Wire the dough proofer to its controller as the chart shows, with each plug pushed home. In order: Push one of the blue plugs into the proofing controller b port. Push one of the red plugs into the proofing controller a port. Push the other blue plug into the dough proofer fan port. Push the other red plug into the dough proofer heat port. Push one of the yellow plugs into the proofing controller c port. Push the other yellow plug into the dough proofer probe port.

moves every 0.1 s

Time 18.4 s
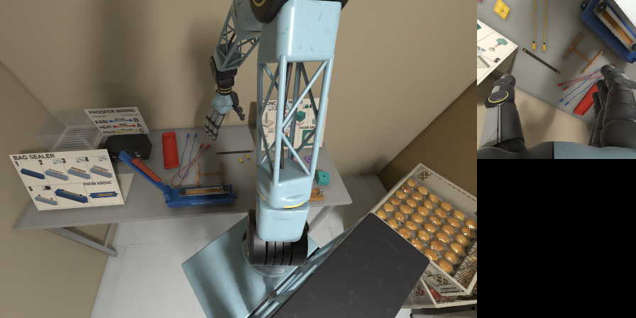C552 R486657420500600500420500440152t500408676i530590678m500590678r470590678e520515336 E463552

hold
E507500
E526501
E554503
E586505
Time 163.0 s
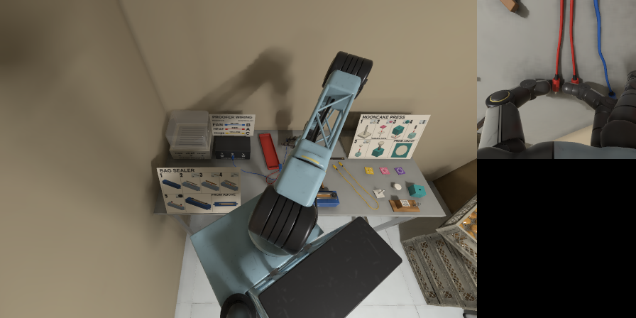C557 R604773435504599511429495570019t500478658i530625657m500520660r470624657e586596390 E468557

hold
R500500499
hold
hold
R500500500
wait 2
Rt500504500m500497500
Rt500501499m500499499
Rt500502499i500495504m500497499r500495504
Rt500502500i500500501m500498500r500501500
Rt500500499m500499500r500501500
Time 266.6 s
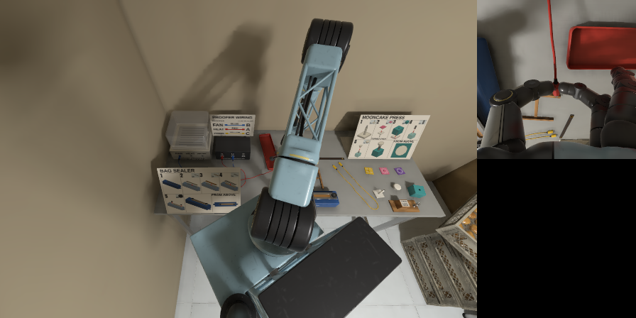C557 R571758399509599506487495599007t500484657i530606671m500513660r470606670e561574392 E468557

Ri500506496r500506496
hold
hold
R499499501500498500500
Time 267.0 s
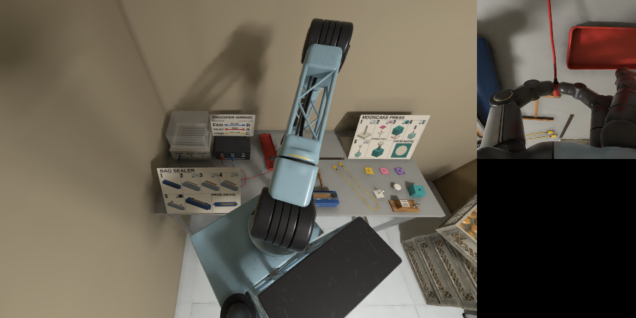C557 R571758399509599506487495599007t500484657i530612667m500513660r470611667e561574392 E468557

R497498502501496500500
R495496503501493500500
R493495503501490500500
R490495503500487500500
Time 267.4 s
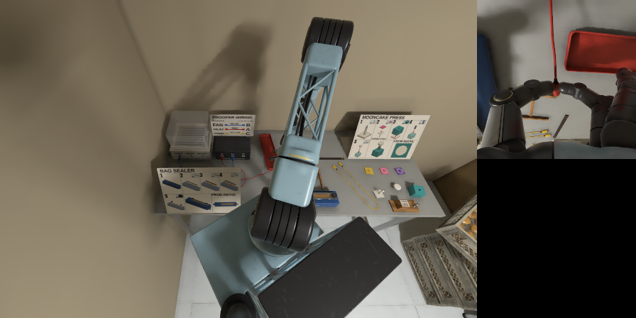C557 R569757400508599508478494597007t500484657i530612667m500513660r470612667e561572391 E468557

R488496503501486500500
R487496503501485500500
R487497503501485501500
R486497503501485501500
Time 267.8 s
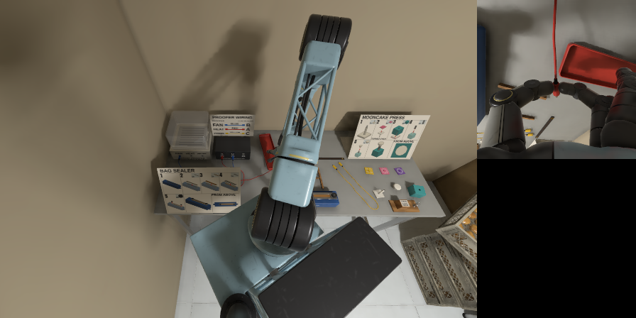C557 R564755402506599511459493591007t500484657i530612667m500513660r470612667e559571391 E468557

R485497503501485500500
R483497502501485500500
R481497501501485500500
R481498501501485501500
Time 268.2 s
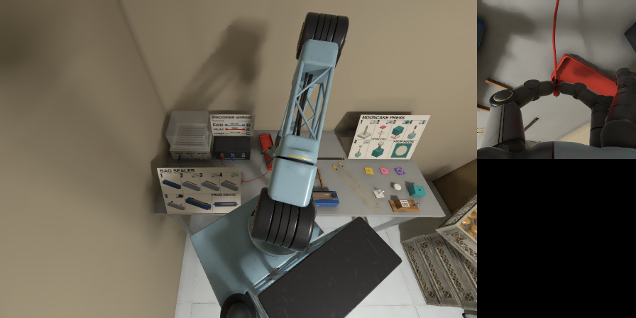C557 R558754402504599513441492580007t500484657i530612667m500513660r470612667e556570391 E468557

R482498501501485501500
R481498500502485502500
R480498498502486502500
R478499497502486502500e501500500
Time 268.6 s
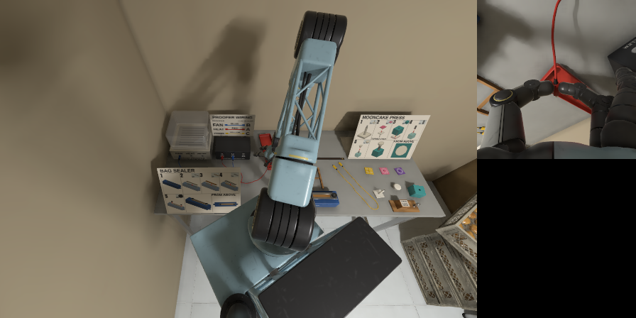C557 R550753402499599515426489566007t500484657i530612667m500513660r470612667e555569392 E468557

R477499497502485502500
R476499496502485502500
R476499496502485502500
R473499496502485502500
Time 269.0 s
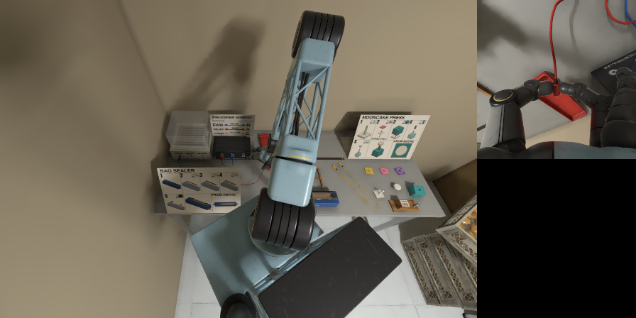C557 R540753401493598517414486549006t500484657i530612667m500513660r470612667e553570392 E468557

R472499495502485502500
R472499496502485502500
R472500497502485502500
R471501499502486502500e491503503
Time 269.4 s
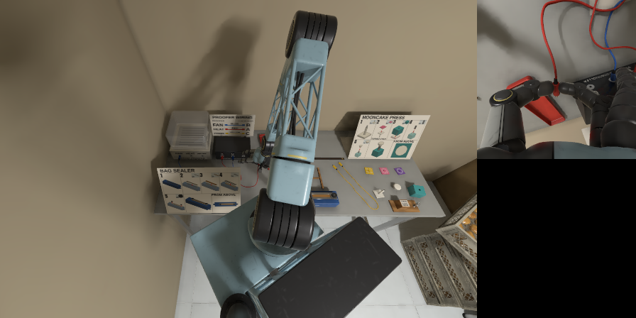C557 R529753400487598518406483529006t500484657i530612667m500513660r470612667e548570393 E468557

R470501499501487502500
R471500500501491503500
R471500500501495504500
R470501501501497505500
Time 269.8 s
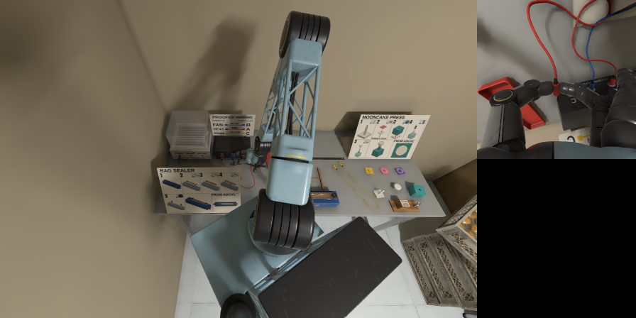C557 R517753400482597517404479516006t500484657i530612667m500513660r470612667e545571395 E468557

R469501501501497505500
R469501502501497504500
R469500502501497504500
R469500503501497504500
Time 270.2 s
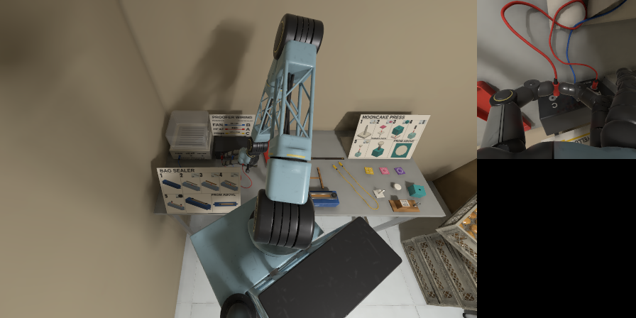C557 R504753400476595517404473512006t500484657i530612667m500513660r470612667e541573396 E468557

R468500503501497505500
R468501503500497505500e497508505
R468501503500497504500e497508504
R468500504501497504500
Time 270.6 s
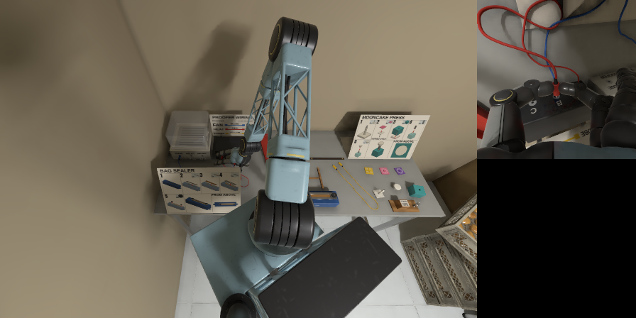C557 R491754401469594517406468508006t500484657i530612667m500513660r470612667e539576398 E468557

R467501504501497504500
R467501503501497505500
R467501503501497505500
R468501503501497505500
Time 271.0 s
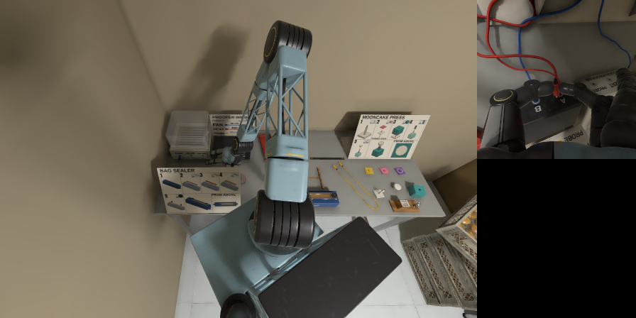C557 R478754403463592516407462503006t500484657i530612667m500513660r470612667e536579399 E468557

R468501503501497504500
R468502502500498504500
R468502503499499504500
R468503504499499505500
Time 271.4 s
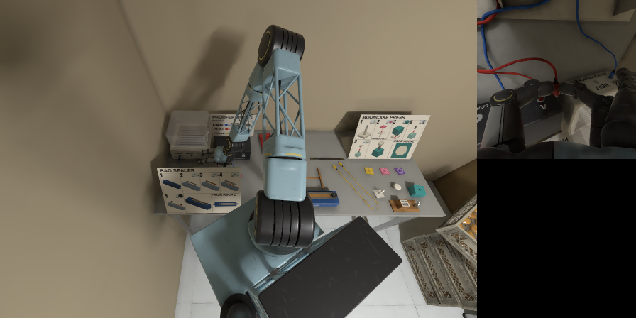C557 R465754404458590515409458501006t500484657i530612667m500513660r470612667e532583401 E468557

R468503504499499505500
R468505504499499504500
R468505503499499504500
R468505504499499504500
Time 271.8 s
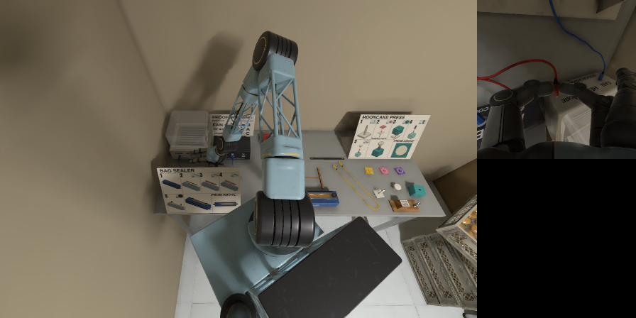C557 R452756405453587513412453500006t500484657i530612667m500513660r470612667e528589403 E468557

R469505504499499504500
R470505506499499504500
R469506505499500505500e499520506
R470507506499500504500
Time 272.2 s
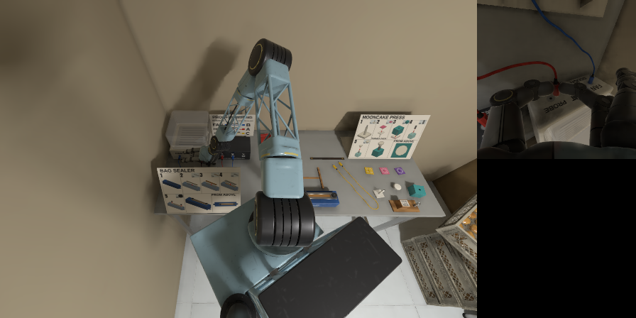C557 R440759407448585511415448500006t500484657i530612667m500513660r470612667e525596405 E468557

R470508506500499504500
R469509507
R470511506500500501500
R475510507
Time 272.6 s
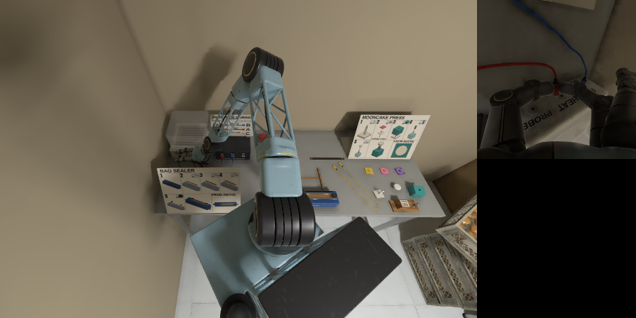C557 R427762410446583510416445500006t500484657i530612667m500513660r470612667e519603406 E468557

R482510508
R490508509
R495505509
R498503506
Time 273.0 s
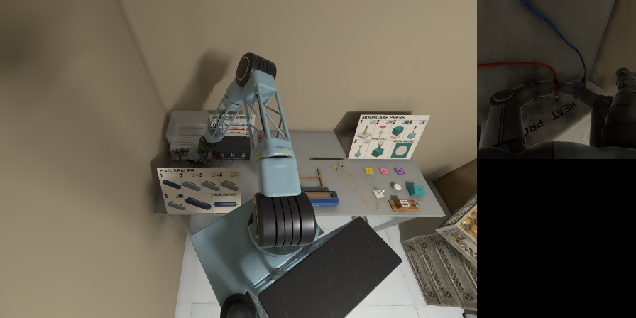C557 R422766413446583510416445500006t500484657i530612667m500513660r470612667e515607407 E468557

R499501502
hold
hold
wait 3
Ri500505496r500505496
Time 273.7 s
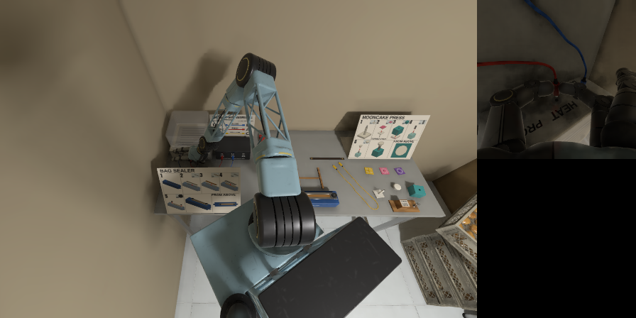C557 R422766414446583511416445500006t500484657i530612667m500513660r470612666e515607407 E468557

hold
Ri500505496r500505496
Ri500505496r500504497
hold
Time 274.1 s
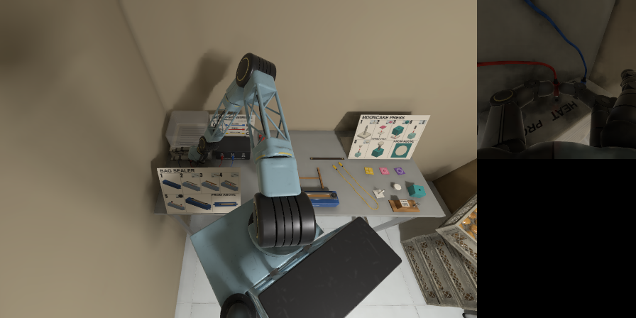C557 R422766414446583511416445500006t500484657i530619661m500513660r470618662e515607407 E468557

Ri500503498
Rr500502499
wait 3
R500500501
R500500502500499500500
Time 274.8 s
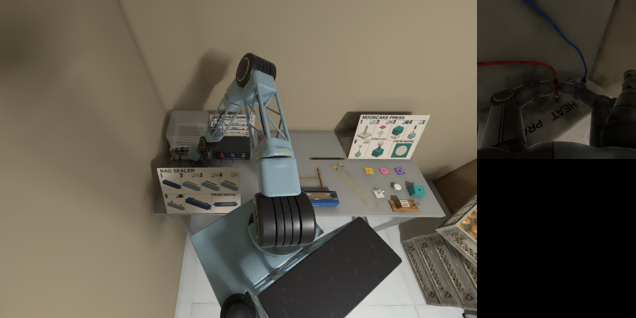C557 R422766414446583511416445500006t500484657i530621660m500513660r470621660e515607407 E468557

R500500503
R500499503
R500499503
hold
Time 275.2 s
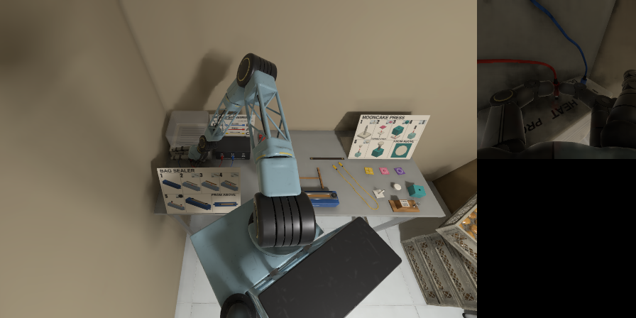C557 R422766415445583510416445499006t500484657i530621660m500513660r470620660e516607407 E468557

R500500501
hold
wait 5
R499500500
R499500501
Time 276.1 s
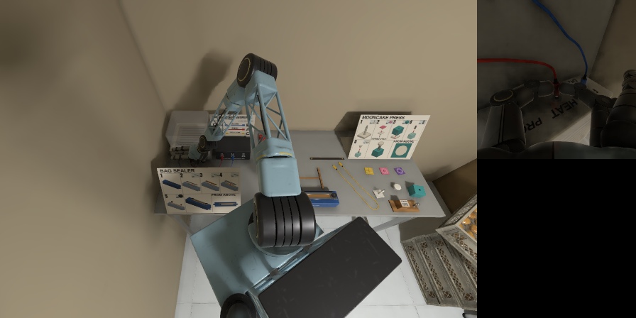C557 R422766415445583510416445499006t500484657i530621660m500513660r470620660e516607407 E468557

R499500501
hold
R500500501
R500500502
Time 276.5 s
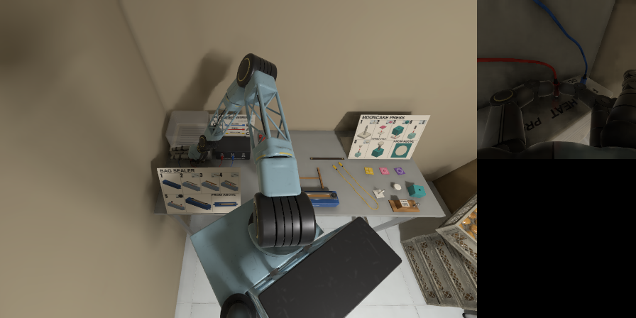C557 R421766416445583510416445499006t500484657i530621660m500513660r470620660e516608407 E468557

R500500502
R500500502
R500499502
R500499502
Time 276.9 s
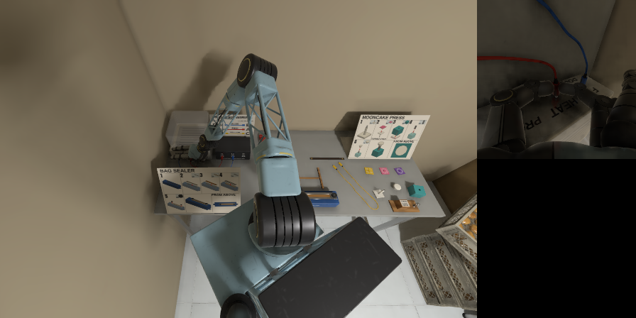C557 R421766416445583510416445499006t500484657i530621660m500513660r470620660e516608407 E468557

hold
R500500503
hold
R500500504
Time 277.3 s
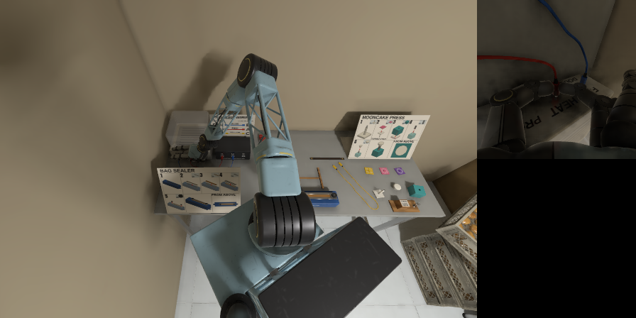C557 R421766417445583510416445499006t500484657i530621660m500513660r470620660e516608407 E468557

R500500504500500500500i500503497r500505496
R500500500
Ri500502498r500505495
Rr500502498
